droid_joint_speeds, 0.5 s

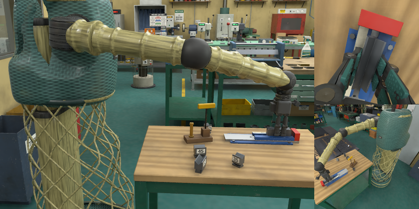R joints 84 12 73 52 98 73 35, 958 -33 47, -1 0 -100, 8 -100 0, 30. Torso joints 784. Base. Camera 632 -1389 563, -16 94 -29, 99 17 -1

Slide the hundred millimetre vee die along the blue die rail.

[-0.02, -0.05, 0.01, -0.13, 0.02, 0.02, -0.07, 1.00, 0.000, 0.000, 0.000, 0.000]
